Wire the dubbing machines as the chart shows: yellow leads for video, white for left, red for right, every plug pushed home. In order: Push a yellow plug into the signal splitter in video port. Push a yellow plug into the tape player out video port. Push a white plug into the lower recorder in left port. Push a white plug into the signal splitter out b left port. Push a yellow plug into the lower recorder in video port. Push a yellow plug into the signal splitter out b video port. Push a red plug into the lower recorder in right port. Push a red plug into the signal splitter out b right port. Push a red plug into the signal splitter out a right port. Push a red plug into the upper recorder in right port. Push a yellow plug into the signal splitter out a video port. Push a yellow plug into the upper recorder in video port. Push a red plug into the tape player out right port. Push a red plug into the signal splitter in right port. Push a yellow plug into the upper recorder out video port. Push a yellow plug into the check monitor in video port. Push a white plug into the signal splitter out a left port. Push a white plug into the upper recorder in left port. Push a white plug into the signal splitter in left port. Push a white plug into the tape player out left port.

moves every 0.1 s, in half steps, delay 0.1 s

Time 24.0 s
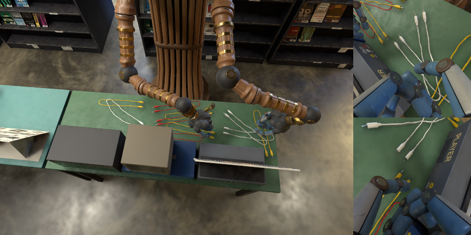C566 R544797359555582483473498404018t500482676i475500613m500520679r512500656e425757436 L611785362444582515526500597021t500519676i475500614m500478679r512500657e555706392

R510546494493504501500e513504506
R507540495495504502500
R506530496496504500500
R503514499
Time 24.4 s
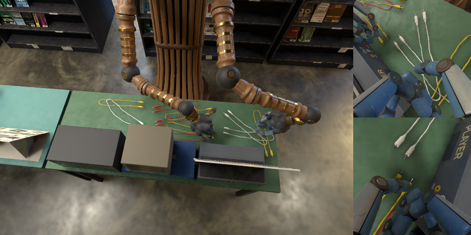C566 R546808357553582478470494405018t500482676i475500613m500520679r512500656e427759438 L611785362444582515526500597021t500519676i475500614m500478679r512500657e555706392

hold
hold
hold
R498512504t500501499
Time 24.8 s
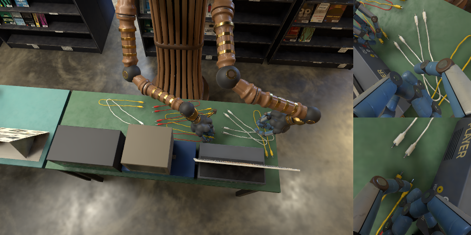C566 R547810356553581476469493405018t500482676i475500613m500520679r512500656e428759439 L611785362444582515526500597021t500519676i475500614m500478679r512500657e555706392

R498524504
R499526502499498502500
R499518502
R496510503
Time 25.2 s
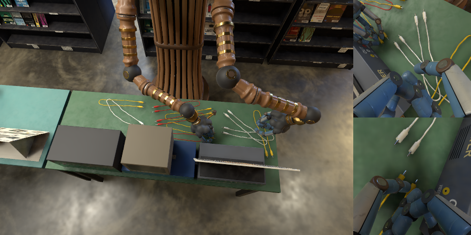C566 R547815356553582477470492405017t500483675i475500613m500520679r512500656e429760439 L611785362444582515526500597021t500519676i475500614m500478679r512500657e555706392

Rt500500499
R498504504t500500498m497502501
Rt500496500m495502502
Rt500492502m494503502
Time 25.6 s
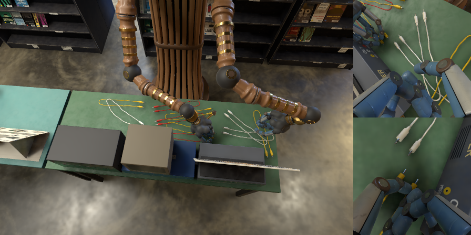C566 R547815356553582477470492405014t500486671i475500613m501519679r512500656e429760440 L611785362444582515526500597021t500519676i475500614m500478679r512500657e555706392

Rt500492502m493504502
Rt500492502m492505502
Rt500492501
Rt500494501m493505502
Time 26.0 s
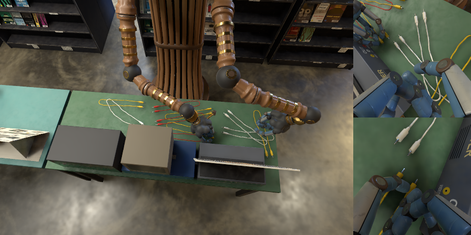C566 R547814356553582477470492405020t500480672i475500613m499519679r512500656e429760439 L611785362444582515526500597021t500519676i475500614m500478679r512500657e556706392

Rt500499499m494505501
Rt500505497m495505501
Rt500511495m496505501
Rt500514493m497505502
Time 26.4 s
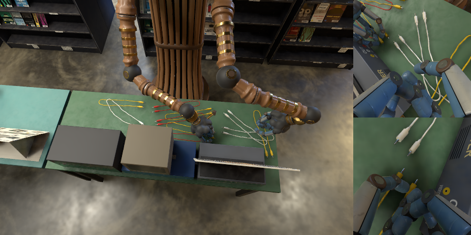C566 R547815356553582477470492405019t500481669i475500613m499520678r512500656e429760439 L611785362444582515526500597021t500519676i475500614m500478679r512500657e556706392

Rt500509495m497505503
Rt500509500m499502502
Rt500509499m499495500
Rt500510498
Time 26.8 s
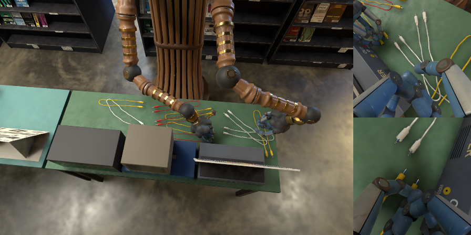C566 R546815356553582476470492405009t500492667i475500613m501520678r513502656e429760440 L611785362444582515526500596021t500519676i475500614m500478679r512500657e555706392

Rt500512495m498495499
Rt500512495m496495500
Rt500513493m494494499
Rt500515490m493494499
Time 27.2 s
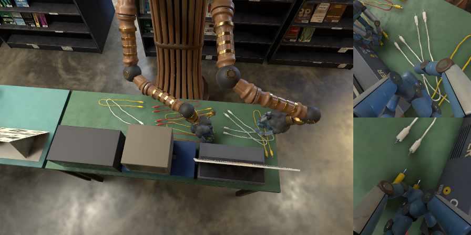C566 R546815356553582476470492405002t500497669i475500613m502518680r513502655e429760440 L611785362444582515526500596021t500519676i475500614m500478679r512500657e555706392

Rt500515489m493494498
Rt500515489
Rt500515489m493493497
Rt500515489
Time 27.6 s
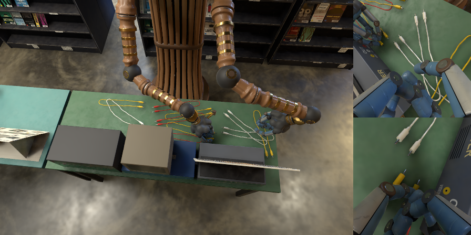C566 R547814356553582476470492405000t500499669i475500613m502519681r513504655e429760440 L611785362444582515526500597021t500519676i475500614m500478679r512500657e556706392

Rt500515489
hold
hold
hold
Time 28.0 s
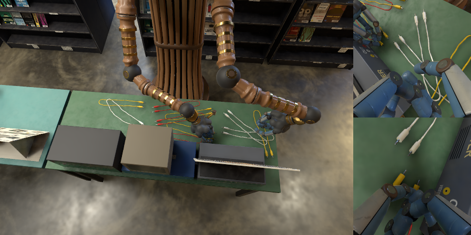C566 R547814356553581476470492405000t500501670i475500613m502521681r513504655e429760440 L611785362444582515526500597021t500519676i475500614m500478679r512500657e556706392

Rt500492503m500499500
Rm499505500
Rt500492503m497505500
Rt500491502m494505500
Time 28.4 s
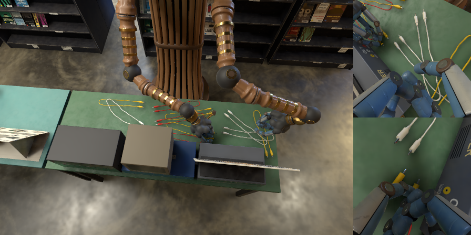C566 R546815356553582476470492405006t500494672i475500613m504520680r513501656e429760440 L611785362444582515526500597021t500519676i475500614m500478679r512500657e556706392

Rt500491502m492506500
Rt500491502m492507501
Rt500491502m491507503
Rt500491502m493504503
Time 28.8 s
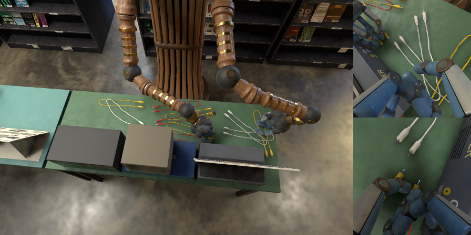C566 R547815356553582476470492405019t500485674i475500613m501523678r512500656e429760440 L611785362444582515526500597021t500519676i475500614m500478679r512500657e555706392

Rt500491502m494500502
Rt500491502m495499501
Rt500491501m496499501
Rm497500501
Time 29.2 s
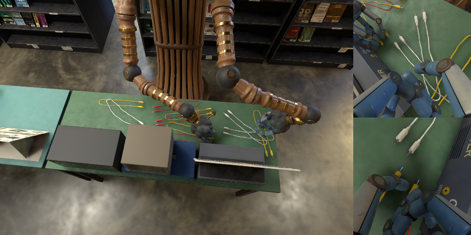C566 R547814356553581477470492405025t500477674i475500613m500521680r512500656e429760440 L611785362444582515526500597021t500519676i475500614m500478679r512500657e556706392

Rt500498499m498502501
R499502506t500506497m499504502
R499488506500500500500t500513494m500506503
R501476507t500512496m500506503
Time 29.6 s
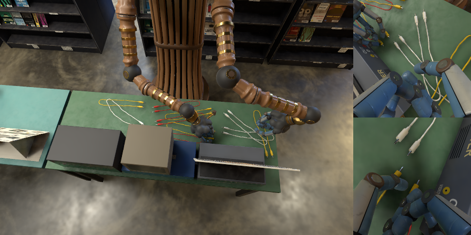C566 R547814356553582477470492405025t500478672i475500613m500522681r512500656e429760440 L611785362444582515526500597021t500519676i475500614m500478679r512500657e555706392

R499472506t500504499m501502500e496490487
R499480506t500500499m500501499
R498490504t500497500m500501499
Rm500500499
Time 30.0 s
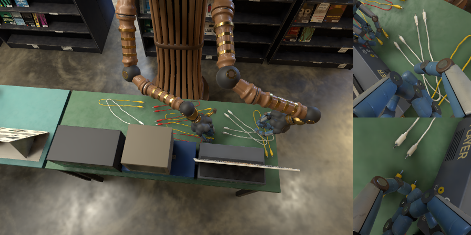C566 R547810357553582477470492405022t500485669i475500613m500526682r512500656e428760439 L611785362444582515526500596021t500519676i475500614m500478679r512500657e555706392

Rt500500499m500499499
Rm500499498
Rt500501498m500499498
Rt500501498
Rt500501498
Rt500502498
Rt500507502m500495500
hold
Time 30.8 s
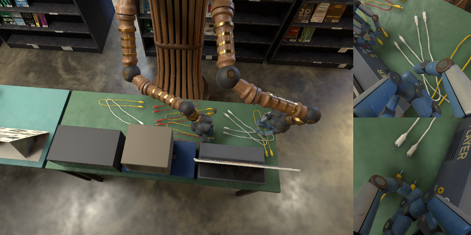C566 R547810357553582477470492405020t500486666i475500613m500525679r512500656e428759439 L611785362444582515526500597021t500519676i475500614m500478679r512500657e555706392

Rt500507502m500495500
Rt500508499m500495500
Rt500506500m500495500
Rm500495500
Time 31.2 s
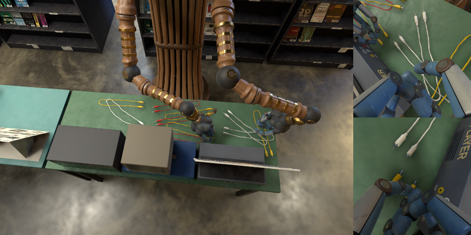C566 R547810357553582477470492405007t500493669i475500613m500519679r512501656e428759439 L611785362444582515526500597021t500519676i475500614m500478679r512500657e555706392

Rt500502500m500495499
Rt500501501m500496500
hold
Rt500500501
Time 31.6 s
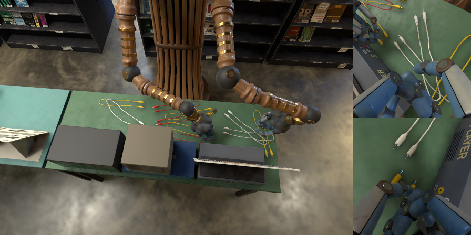C566 R547810357553582477470492405000t500495671i475500613m500514679r513501656e428759439 L611785362444582515526500597021t500519676i475500614m500478679r512500657e555706392

Rt500500501
Rt500499502
Rt500500501
Rt500501499
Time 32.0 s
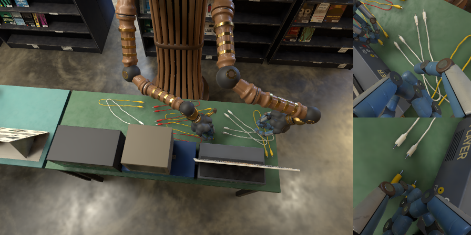C566 R547810357553582477470492405000t500494674i475500613m500512679r512500656e428759439 L611785362444582515526500597021t500519676i475500614m500478679r512500657e555706392

Rt500500499
hold
Rt500500499
hold
Rt500501499
Rt500502498
hold
Rt500491503m500505501r497500504
Rt500492503
Rt500491503m500505501
Rt500491502m500505500r498500503
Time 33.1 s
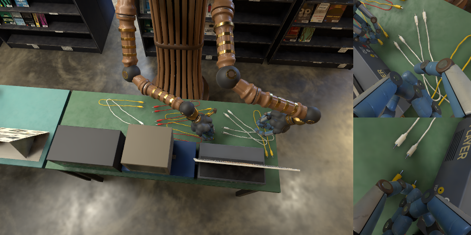C566 R547810357553582477470492405008t500488674i475500613m500516680r510500659e428760439 L611785362444582515526500597021t500519676i475500614m500478679r512500657e555706392

Rt500491502m500505500
Rm500505500
Rt500498499m500505500
Rm500505500
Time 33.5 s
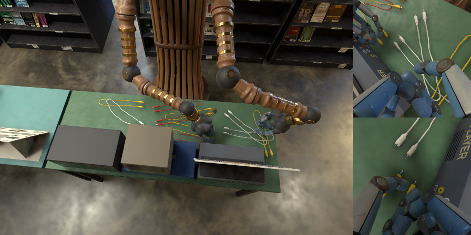C566 R547810357553582477470492405023t500478676i474500613m500521680r508500662e428760439 L611785362444582515526500597021t500519676i475500614m500478679r512500657e555706392

Rt500501498m500503499
Rt500502498m500501499
Rt500503498
Rt500503498
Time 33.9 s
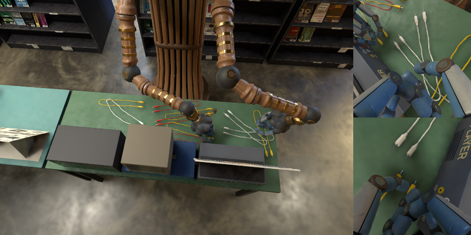C566 R547810357553582477470492405025t500480673i474500613m500525679r508500662e428760439 L611785362444582515526500597021t500519676i475500614m500478679r512500657e555706392

Rt500503497
hold
Rt500502498
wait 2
Rt500501499
Rt500500499
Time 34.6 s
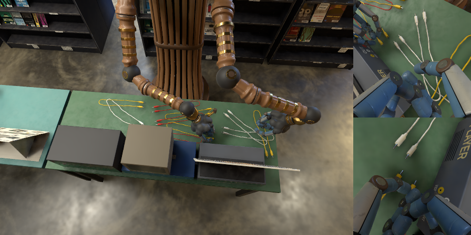C566 R547810357553582477470492405021t500484670i474500613m500525679r508500662e428760439 L611785362444582515526500597021t500519676i475500614m500478679r512500657e555706392

hold
Rt500500499
hold
Rt500501498
hold
Rt500501498
Rt500502498
Rt500502498
Rt500502498
Rt500492501r505499494
hold
Rt500492501r505499494
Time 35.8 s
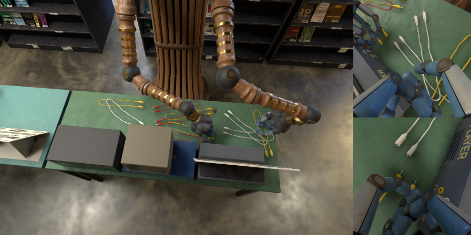C566 R547810357553582477470492405024t500481667i474500613m500525679r510500660e428760439 L611785362444582515526500597021t500519676i475500614m500478679r512500657e555706392

Rt500492501r504500495
Rt500492500
Rt500494500
Rt500498499
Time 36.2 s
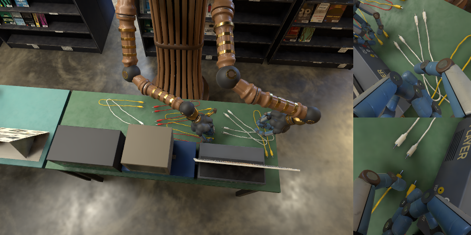C566 R547810357553582477470492405035t500470668i475500613m500525679r513500655e428760439 L611785362444582515526500597021t500519676i475500614m500478679r512500657e555706392

Rt500500498
hold
hold
Rt500500501
hold
hold
Rt500499501
Rt500499502
Rt500499502
Rt500499502
Rt500498503
Rt500498503
Rt500497503
Rt500497503
Rt500497503
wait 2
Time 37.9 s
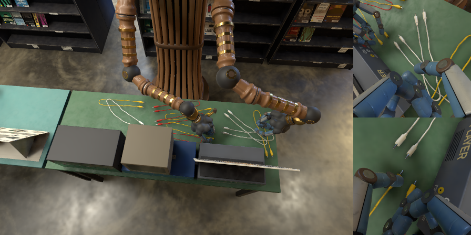C566 R547810357553582477470492405042t500463675i475500613m500525679r513500655e428760439 L611785362444582515526500597021t500519676i475500614m500478679r512500657e555706392

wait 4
Rr497500504
hold
Rr498500504
Rr499500503
Rr499500503
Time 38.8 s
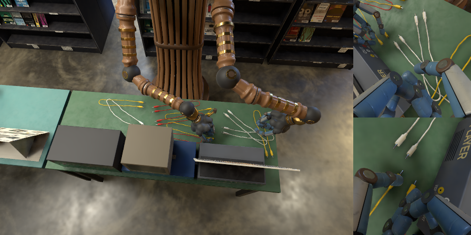C566 R547810357553582477470492405042t500463675i474500613m500525679r510500660e428760439 L611785362444582515526500597021t500519676i475500614m500478679r512500657e555706392

Rr499500502
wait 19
Rt500506503m500498500r504500495
hold
Rt500508501m500498500r504500495
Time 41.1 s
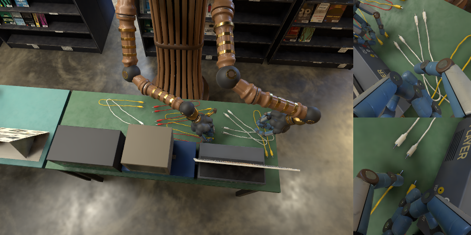C566 R547810357553582477470492405039t500466677i474500613m500524679r510500660e428760439 L611785362444582515526500597021t500519676i475500614m500478679r512500657e555706392

Rt500512498r503500497
Rt500511497
hold
hold
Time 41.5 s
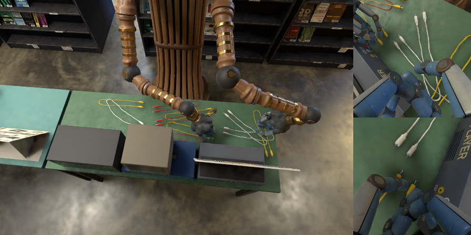C566 R547810357553582477470492405024t500479676i475500613m500523679r512500658e428760439 L611785362444582515526500597021t500519676i475500614m500478679r512500657e555706392

hold
hold
R503498513500502500500t500501499
R507498526500504500500
R509498536500504500500t500501499
